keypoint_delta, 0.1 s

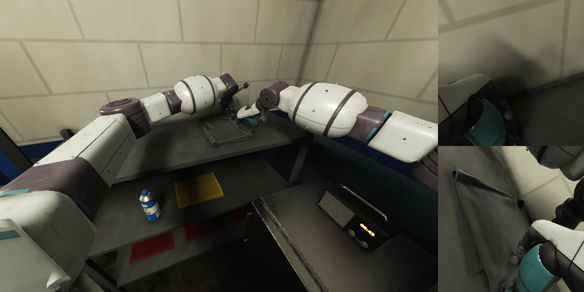R 150 341 687, 22 91 35, -80 -3 59, 21, tips 21 29 153, 22 87 155, 9 54 93. L 73 342 871, 28 95 12, 40 0 -92, 19, tips 22 -31 153, 23 -85 155, 9 -54 93. Head 25 33. Camera 1563, 0 54 84, 100 0 0

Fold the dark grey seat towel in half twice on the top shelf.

R500505501t500500500i500500500m500500500 L500504501502501496498501504t500500500i500499500m500500500
